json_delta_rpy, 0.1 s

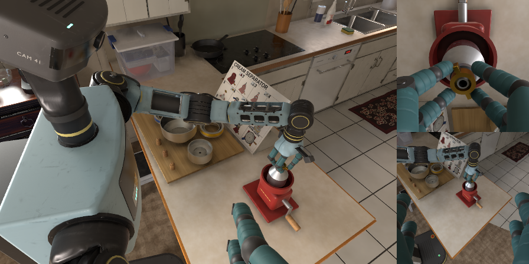R 309 -298 660, 40 75 -53, 89 -45 4, 112, tips 19 -66 131, 19 66 131, -19 66 131, -19 -66 131. L 588 96 218, 0 0 -100, -98 -21 0, 19, tips 19 17 131, 19 -18 131, -19 -17 131, -19 18 132. Base. Camera 198 -347 864, 15 71 -69, 98 -21 0

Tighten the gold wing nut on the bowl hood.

{"left": {"position": {"x": -0.5, "y": -0.8, "z": 0.8}, "rotation": {"roll": 0.3, "pitch": 0.0, "yaw": -11.2}, "grip": 0.16}}
